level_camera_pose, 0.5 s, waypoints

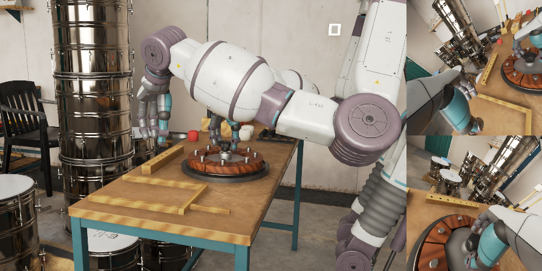R 72 301 1234, 0 100 1, -57 -1 82, 62, tips 21 17 153, 34 99 155, 9 100 154. L -123 226 1005, 0 100 0, 49 0 -87, 57, tips 21 -19 153, 34 -96 155, 9 -97 155. Camera 390, 0 22 98, 100 -1 0
R518575559500600501443499582062t500500500i500500500m500500500 L469556501500600500549500413057t500500500i500500500m500500500

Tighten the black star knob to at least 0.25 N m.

R519575559500600500402500522062 L469556501500600500549500413056t500501500
